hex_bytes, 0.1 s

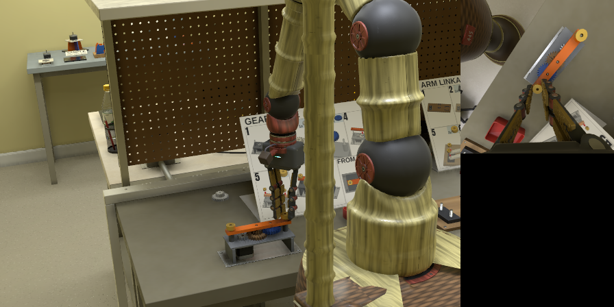R 101 678 1388, 1 100 -1, -84 1 55, 20. Base. Camera 783, -2 35 94, 100 5 0

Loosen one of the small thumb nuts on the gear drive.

8008008007ED806522EBD800800800
